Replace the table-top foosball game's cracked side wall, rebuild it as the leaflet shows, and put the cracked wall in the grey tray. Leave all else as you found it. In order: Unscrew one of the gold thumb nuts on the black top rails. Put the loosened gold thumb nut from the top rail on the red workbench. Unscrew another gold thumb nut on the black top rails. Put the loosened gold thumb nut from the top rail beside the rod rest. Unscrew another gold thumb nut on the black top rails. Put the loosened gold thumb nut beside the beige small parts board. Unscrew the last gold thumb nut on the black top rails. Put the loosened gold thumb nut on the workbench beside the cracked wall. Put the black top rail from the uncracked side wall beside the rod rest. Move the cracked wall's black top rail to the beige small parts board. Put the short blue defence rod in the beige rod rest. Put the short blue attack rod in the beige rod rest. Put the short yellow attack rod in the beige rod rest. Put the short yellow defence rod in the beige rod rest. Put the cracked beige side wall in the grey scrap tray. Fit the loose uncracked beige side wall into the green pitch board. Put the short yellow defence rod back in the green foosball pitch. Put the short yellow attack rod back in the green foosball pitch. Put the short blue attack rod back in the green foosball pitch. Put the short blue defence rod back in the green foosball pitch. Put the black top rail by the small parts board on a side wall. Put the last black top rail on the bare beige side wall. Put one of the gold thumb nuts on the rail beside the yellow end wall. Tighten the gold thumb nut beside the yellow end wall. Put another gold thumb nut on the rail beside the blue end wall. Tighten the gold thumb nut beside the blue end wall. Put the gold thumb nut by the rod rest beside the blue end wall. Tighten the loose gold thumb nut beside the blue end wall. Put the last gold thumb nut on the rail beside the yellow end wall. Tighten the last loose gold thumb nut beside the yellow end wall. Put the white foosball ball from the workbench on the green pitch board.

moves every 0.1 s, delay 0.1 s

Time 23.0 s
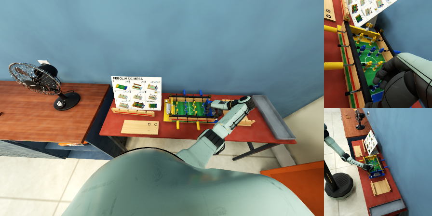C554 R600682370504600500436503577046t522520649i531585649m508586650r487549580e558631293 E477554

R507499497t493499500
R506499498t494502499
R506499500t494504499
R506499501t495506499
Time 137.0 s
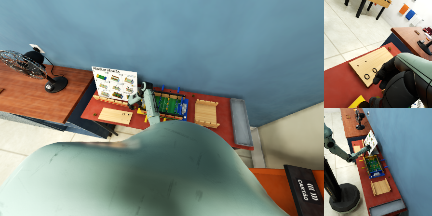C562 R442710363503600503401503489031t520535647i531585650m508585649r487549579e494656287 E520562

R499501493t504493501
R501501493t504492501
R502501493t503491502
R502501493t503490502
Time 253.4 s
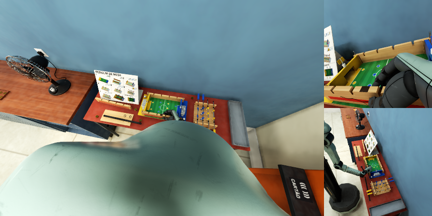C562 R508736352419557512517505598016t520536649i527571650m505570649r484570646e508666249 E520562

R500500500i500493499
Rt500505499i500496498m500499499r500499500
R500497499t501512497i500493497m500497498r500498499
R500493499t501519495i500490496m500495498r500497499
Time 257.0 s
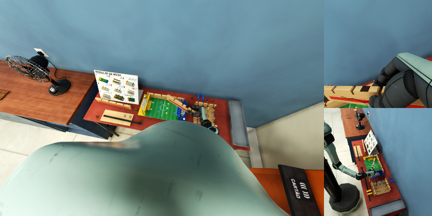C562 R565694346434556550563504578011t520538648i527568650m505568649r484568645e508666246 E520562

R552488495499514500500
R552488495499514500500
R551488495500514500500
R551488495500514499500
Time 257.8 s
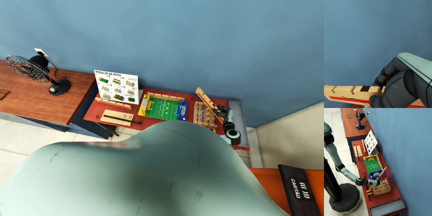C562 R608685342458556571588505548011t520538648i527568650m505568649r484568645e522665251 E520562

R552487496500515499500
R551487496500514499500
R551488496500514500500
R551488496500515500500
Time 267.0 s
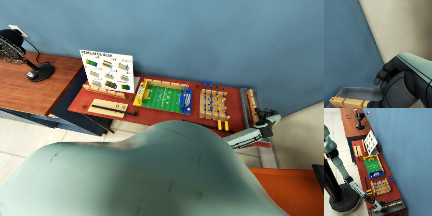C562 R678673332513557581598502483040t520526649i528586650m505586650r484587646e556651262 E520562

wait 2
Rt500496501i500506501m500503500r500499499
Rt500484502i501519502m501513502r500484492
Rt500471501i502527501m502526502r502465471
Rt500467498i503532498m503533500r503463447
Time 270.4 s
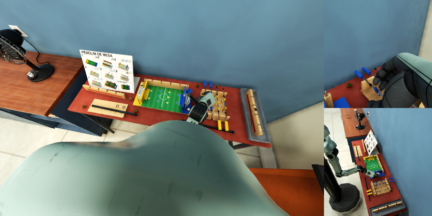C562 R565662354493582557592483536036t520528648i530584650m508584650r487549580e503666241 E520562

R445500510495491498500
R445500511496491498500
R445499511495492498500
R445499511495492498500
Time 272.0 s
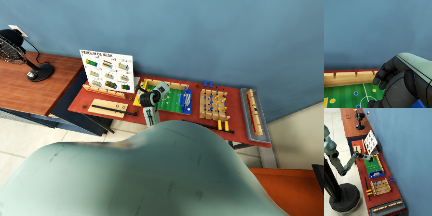C562 R493661368489593534572484567036t520528648i530584650m508584650r487549580e501666256 E520562

R446499512495493498500
R446500512495492498500
R447499512495492497500
R448499511495492497500
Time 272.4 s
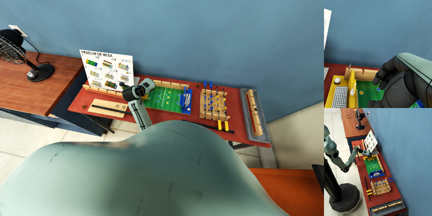C562 R470661373491596526564486576036t520528648i530584650m508584650r487549580e491663268 E520562

R447500511495492498500
R447500511495493498500
R446499511495493498500
R446499510495492498500
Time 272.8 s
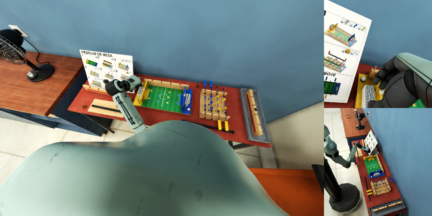C562 R446661378493598517555490583036t520528648i530584650m508584650r487549580e479657279 E520562

R446499510496492498500
R446498510496493498500
R446498510495493498500
R446499511495493498500
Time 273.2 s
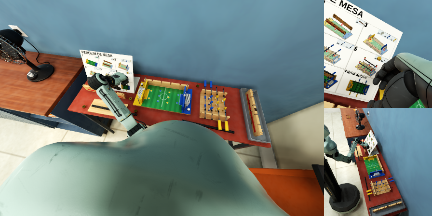C562 R422660382496600509545494589036t520528648i530584650m508584650r487549580e464647288 E520562

R447500511496493498500
R448501510496492498500
R449501509496492498500
R455502509496493499500
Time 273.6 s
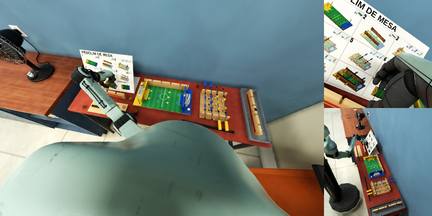C562 R398661387500600501535499594036t520528648i530584650m508584650r487549580e450633296 E520562

R461504508496494499500
R467511508497495499500
R475524506499497500500
R483534503
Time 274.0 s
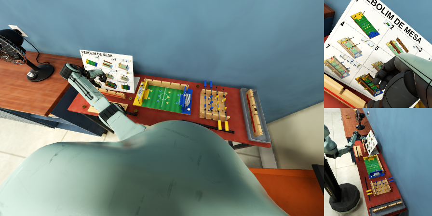C562 R383666390503600496528503596036t520528648i530584650m508584650r487549580e441620301 E520562

R491532501
R498523501
R501511501
hold
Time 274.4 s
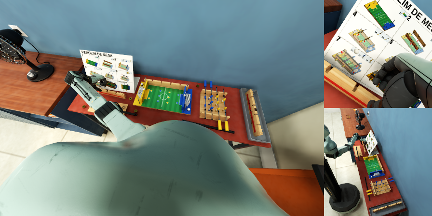C562 R381676390502600496528503596036t520528648i530584650m508584650r487549580e439618301 E520562

hold
R501501500
hold
hold
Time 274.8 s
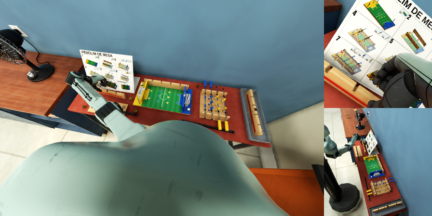C562 R381677390502600497528503596036t520528648i530584650m508584650r487549580e440619301 E520562

R499505500
R496513501500501500500
R495519502
R498520501
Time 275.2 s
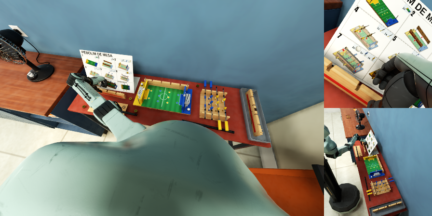C562 R380682390502600497529503596036t520528648i530584650m508584650r487549580e438615302 E520562

R500518500
R501513500
R501507500
hold
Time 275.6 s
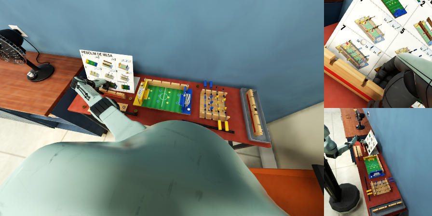C562 R380688390502600497529503596036t520528648i530584650m508584650r487549580e437612303 E520562

hold
Rt500502500i500499500m500498500
Rt500504500i500496500m500495500
Rt500504500
Rt500504500i500496500m500495500
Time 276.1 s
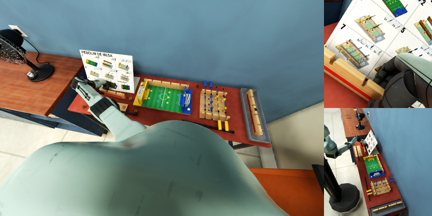C562 R380688390502600497529503596030t520532648i530581650m508580650r487549580e437612303 E520562

Rt500504500i500496500m500495500
Ri500496500m500495500
Rt500503500i500496500m500495500
Rt500503500i500496500m500495500
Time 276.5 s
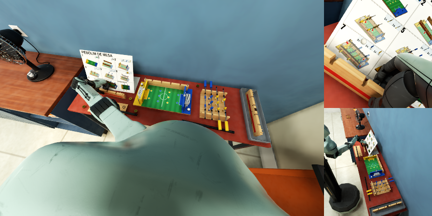C562 R380688390502600497529503596022t520535648i530577650m508575650r487549580e437612303 E520562

Rt500504500i500496500m500495500
Rt500499500i500496500m500495500
Ri500496500m500495500
Ri500496500m499500500
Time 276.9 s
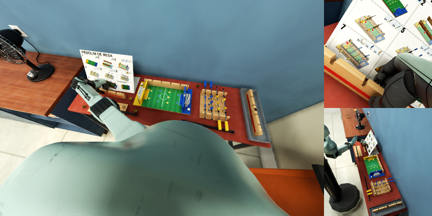C562 R380688390502600497529503596016t520535649i530571650m508569650r487549580e437612303 E520562

Ri500496500m500501500
Ri500496500
Rt500501500i500499500m500499499
Rt500510498i499496499m500495498r500500498
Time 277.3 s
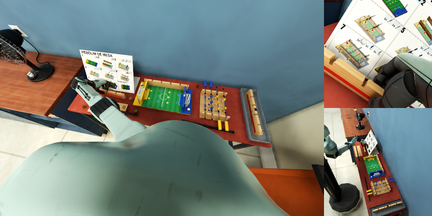C562 R380688390502600497529503596015t520535649i531568650m508570650r487549580e437612303 E520562

Rt501519495i498493497m499491496r500500496
R500498500t502523493i498490496m499489495
R500491500i498489495r500500496
R499483501t502522493i498488496m499489495r500500497
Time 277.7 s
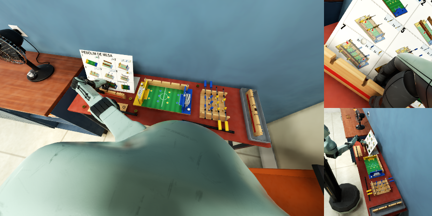C562 R380687390502600497529503596011t520538648i530568650m508568649r487549576e437613303 E520562

R499478500r500500497
R500479499r500500497
R500488499r500501497
R500496500
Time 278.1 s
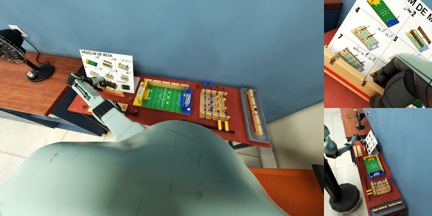C562 R379679390502600497529502596010t519538648i530568650m507567649r487549572e438615302 E520562

Rr500501497
hold
R501495500
R501486500r500501498
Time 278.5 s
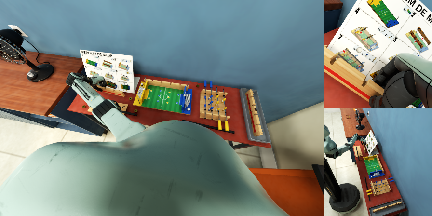C562 R380679390502600497529503596011t519538648i530567650m507567649r487550569e438615302 E520562

R501476501
R502463500
R506456499
R514459496
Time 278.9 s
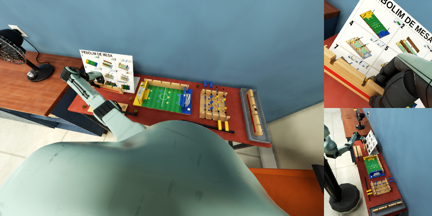C562 R381664390502600497529502596010t519538648i530567650m507567649r487551567e439617302 E520562

R522465494
R529475492
R535486490499499500500
R539495488
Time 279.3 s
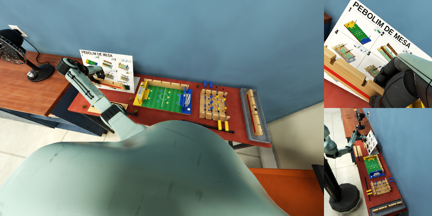C562 R390653388501600497528502596010t519538648i530567650m507567649r487551567e443623300 E520562

R544499487499499499500
R549501485
R550501484
R548500484500499500500
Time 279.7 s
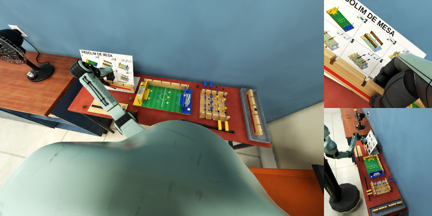C562 R413653381501600497527503596010t519538648i530567650m507567649r487551567e458640294 E520562

R548500484
R549501484499499499500
R551502484
R551501485499499499500
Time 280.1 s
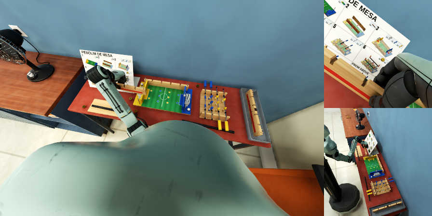C562 R434653374501600497525502597010t519538648i530567650m507567649r487551567e471650288 E520562

R551501485
R551501485
R550501485499499500500
R549500485
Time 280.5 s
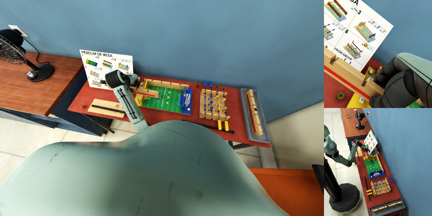C562 R456653368500600497524503597010t519538648i530567650m507567649r487551567e484657281 E520562

R548499485500499499500
R548499485
R549499485
R551499485499499500500
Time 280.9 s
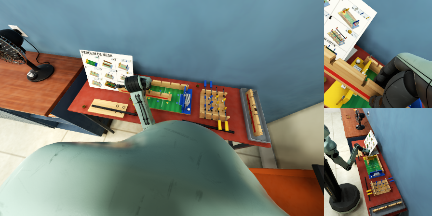C562 R478653361501600498523502597010t519538648i530567650m507567649r487551567e494661274 E520562

R551499486
R548502487500499500500
R540509489
R530514491
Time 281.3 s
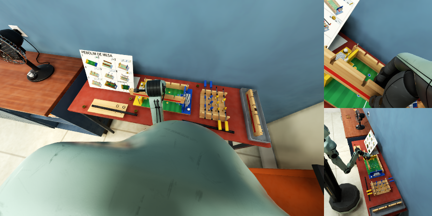C562 R496654356500600498521502598010t519538648i530567650m507567649r487551567e501663269 E520562

R515517495
R504516499
R499509500
R499502500t501522493r499501500
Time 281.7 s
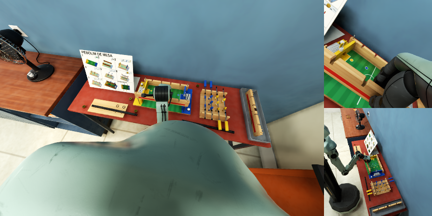C562 R502661354500600497521503598010t519538648i530567650m507567649r487551567e504665261 E520562

hold
hold
R499501499500500499500
R499503498
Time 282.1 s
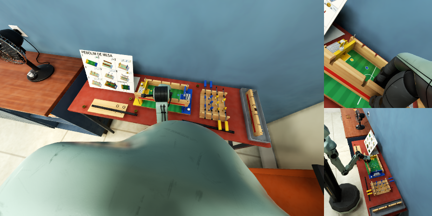C562 R502661354501600497521502598010t519538648i530567650m507567649r486552567e504665260 E520562

hold
R500500500
hold
hold
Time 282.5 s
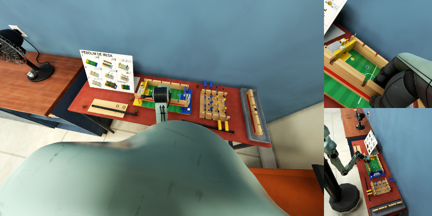C562 R502662354501600497521502598010t519538648i530567650m507567649r486552567e504665259 E520562

R500499500500501500500
hold
hold
R500499499500501500500
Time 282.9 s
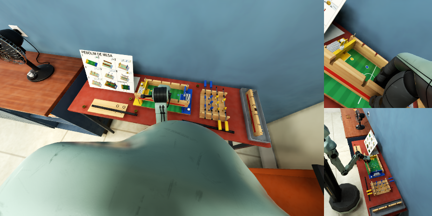C562 R502662354501600497522502598010t519538648i530567650m507567649r486552567e504665259 E520562

R500500499
R500501500
R500502500
R500503500
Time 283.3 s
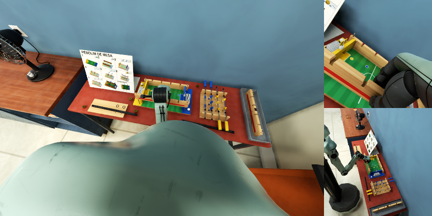C562 R502663354501600497523502597010t519538648i530567650m507567649r486552567e504665258 E520562

R500504500
R500504500
R500504499
R500503499
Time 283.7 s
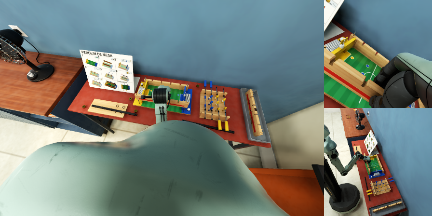C562 R502665354501600497523502597010t519538648i530567650m507567649r486552567e504666257 E520562

hold
hold
hold
R500500500500500501500
R500501501
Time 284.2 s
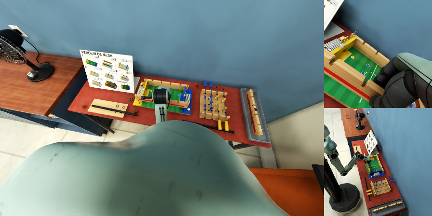C562 R502665354501600497522503597010t519538648i530567650m507567649r486552567e504666256 E520562

hold
R500501500
R500501500
R500501500
